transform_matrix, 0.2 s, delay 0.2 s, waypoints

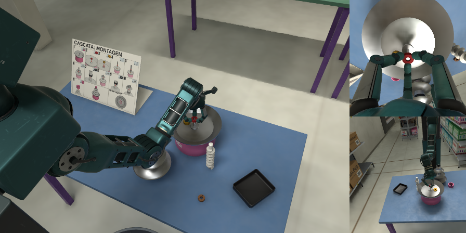R 589 -109 879, -1 0 -100, -95 -31 1, 22, tips 0 -18 151, 17 10 152, -17 10 152. Camera -119 -413 1781, 57 32 -75, 42 -91 -7
matrix: 0.310 -0.951 -0.005 0.589 -0.951 -0.310 -0.003 -0.109 0.001 0.006 -1.000 0.879; gripper: 0.022; thumb: 0.000 -0.018 0.151; index: 0.017 0.010 0.152; middle: -0.017 0.010 0.152

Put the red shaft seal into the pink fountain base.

matrix: 0.310 -0.951 -0.007 0.588 -0.951 -0.310 -0.002 -0.108 0.000 0.007 -1.000 0.855; gripper: 0.008; thumb: 0.000 -0.008 0.147; index: 0.002 0.001 0.144; middle: -0.002 0.002 0.144
